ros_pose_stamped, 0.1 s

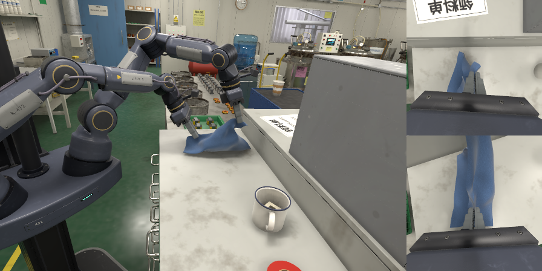R 320 443 70, 46 29 -84, 52 -86 -1, 3. L 469 502 160, 27 21 -94, 63 -78 0, 3. Camera 790 -213 456, -50 75 -43, 82 57 6
right_pose: {position: {x: 0.3196, y: 0.4434, z: 0.0700}, orientation: {x: -0.924, y: -0.255, z: -0.274, w: 0.080}}
right_gripper: {position: 0.0025}
left_pose: {position: {x: 0.4691, y: 0.5021, z: 0.1600}, orientation: {x: -0.929, y: -0.328, z: -0.164, w: 0.056}}
left_gripper: {position: 0.0027}

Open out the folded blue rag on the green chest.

right_pose: {position: {x: 0.3267, y: 0.4188, z: 0.1102}, orientation: {x: -0.919, y: -0.276, z: -0.268, w: 0.083}}
right_gripper: {position: 0.0000}
left_pose: {position: {x: 0.4806, y: 0.4953, z: 0.1729}, orientation: {x: -0.930, y: -0.323, z: -0.165, w: 0.058}}
left_gripper: {position: 0.0061}
